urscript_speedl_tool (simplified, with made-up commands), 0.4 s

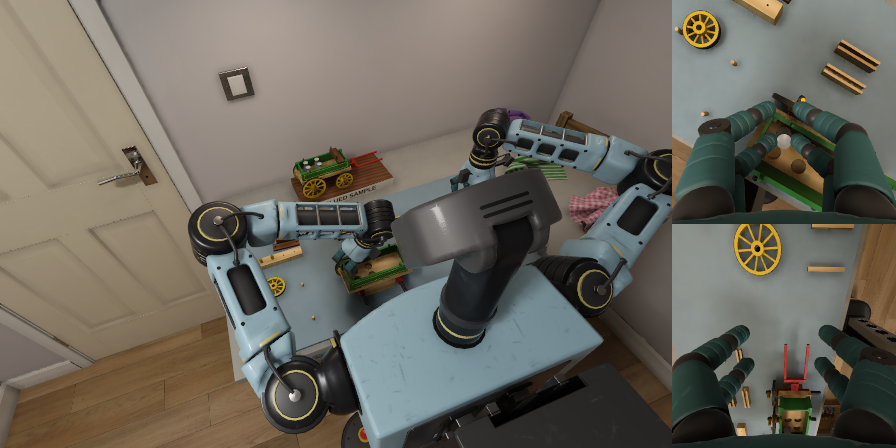R 300 644 635, 0 100 0, 35 0 -94, 64, tips 19 -40 131, 19 41 131, -19 40 131, -19 -40 131. L -25 700 519, -32 91 28, 65 0 76, 15, tips 19 16 131, 19 -15 131, -19 -14 131, -19 14 131. Base. Camera 1629, -6 74 67, 100 8 0

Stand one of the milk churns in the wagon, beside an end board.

right: speedl(in_tool([0.000, 0.000, 0.000, 0.00, 0.00, 0.00]), a=5)
right: rq_move(108)
right: set_thumb([0.000, 0.000, 0.000])
right: set_index([0.000, 0.000, 0.000])
right: set_middle([0.000, 0.000, 0.000])
right: set_ring([0.000, 0.000, 0.000])
left: speedl(in_tool([0.000, 0.000, 0.000, 0.00, 0.00, 0.00]), a=5)
left: rq_move(201)
left: set_thumb([0.000, 0.003, 0.000])
left: set_index([0.000, -0.003, 0.000])
left: set_middle([0.000, -0.015, 0.002])
left: set_ring([0.000, 0.012, 0.001])
set_base([0.000, 0.000, 0.000])
